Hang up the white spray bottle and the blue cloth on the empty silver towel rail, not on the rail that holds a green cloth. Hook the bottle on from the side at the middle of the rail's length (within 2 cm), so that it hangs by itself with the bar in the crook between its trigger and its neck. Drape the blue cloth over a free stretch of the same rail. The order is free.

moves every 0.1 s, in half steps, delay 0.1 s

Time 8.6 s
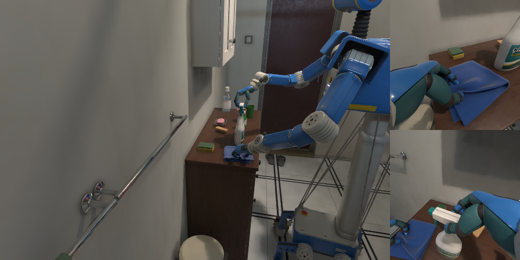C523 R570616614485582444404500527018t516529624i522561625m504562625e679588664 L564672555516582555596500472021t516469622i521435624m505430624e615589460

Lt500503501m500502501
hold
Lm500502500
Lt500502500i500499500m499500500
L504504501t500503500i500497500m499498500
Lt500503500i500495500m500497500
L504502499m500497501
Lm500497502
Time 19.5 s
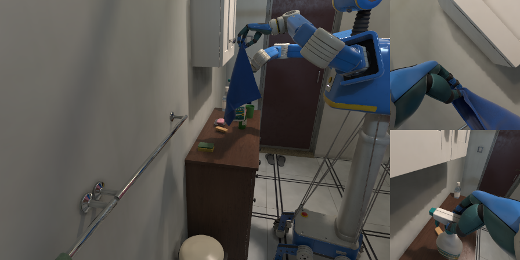C523 R565579621445582514524500597018t514529624i518562626m505562625e637538652 L553522543443581515578559479002t515463624i522448626m504445624e598518448

B497535500
B497541500
B498546500
B497551500
B497555500
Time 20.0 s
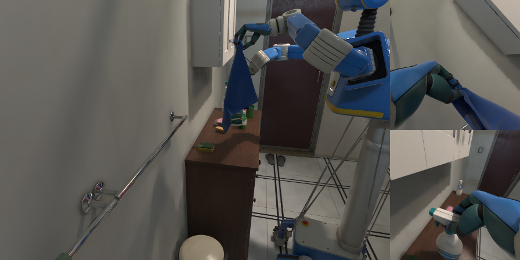C523 R558579600445582514524500597018t514529624i518562626m505562625e630538633 L545522522443581515578559480002t515463624i522448626m504445624e592518429

B497558500
B496562500
L504496493 B496566500
Rt505529489i502479491m499490496 B496569500
B496571500
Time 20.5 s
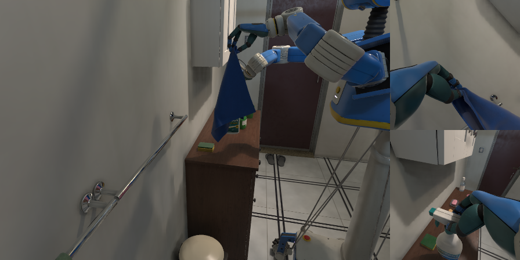C523 R547579569445582514524500597018t514529624i519562626m505562625e620538603 L534522491443581515578559480002t515463624i522448626m504445624e581518400

B496572500
Ri498482493 L504496496500502500500 B496575500
B495575500
B495576500
B495575500
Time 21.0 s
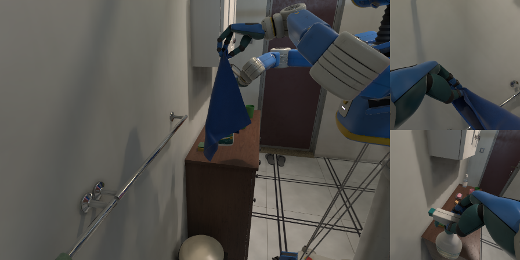C523 R534579532445582514524500597018t514529624i521561626m504562625e607538566 L521523454444581515579558479002t515463624i522448626m504445624e569518363

B496574500
B496573500
R506492503 B496571500
Rt506529488i499481492m500491496 B495569500
B496567500
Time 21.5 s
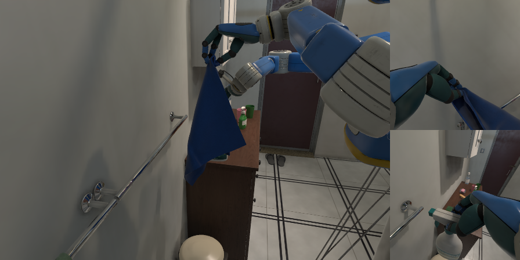C523 R521579494445582514524500597018t514529624i521561626m504562625e594538529 L508523416444581516579558479002t515463624i522448626m504445624e556518325

B496565500
B497560500
B497556501
B497552501
B497548500
